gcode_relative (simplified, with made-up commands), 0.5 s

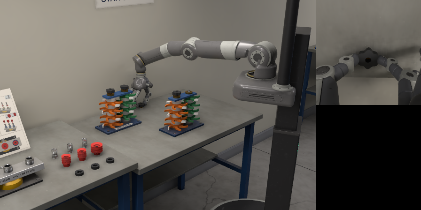R 793 -211 27, 0 0 -100, 46 89 0, 36, tips 0 -31 175, 30 111 167, 0 28 178, -30 111 168. Base. Camera -155 1955 903, 34 -87 -35, -93 -36 1

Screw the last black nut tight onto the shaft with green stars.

G91 G1 X-25.6 Y13.4 Z33.5 A0.0 B0.0 C-0.5 S21.3
M100 (index) 0.0 -11.7 6.7
M100 (ring) 0.0 -10.7 6.8
